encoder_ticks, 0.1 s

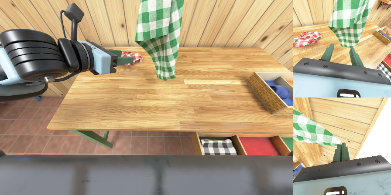R joints 159 6 -76 67 -129 98 -53, 612 -56 1389, 91 -22 -34, 40 34 85, 2. L joints 106 49 -63 134 -131 60 49, 513 79 1050, 69 -59 -42, -65 -76 0, 50. Torso joints 355. Base. Head 0 55. Camera 204 0 1245, 57 0 -82, 0 -100 0
3861,2115,1188,2813,582,3164,1449,2,3259,2608,1332,3577,553,2733,2602,50,355,0,0,2048,2049,2674

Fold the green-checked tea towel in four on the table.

3861,2115,1188,2814,581,3163,1450,0,3259,2608,1332,3577,553,2734,2603,50,355,0,0,2048,2049,2674
